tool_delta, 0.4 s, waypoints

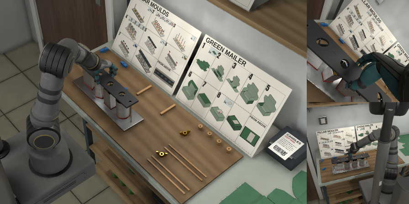R -179 1211 1330, 0 100 1, 77 -1 64, 52, tips 12 4 105, 20 69 105, 5 69 105. Base. Camera 1349, 1 71 70, 100 -1 0

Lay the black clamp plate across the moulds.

R500501509500500500485t502528496i499485498m500486497
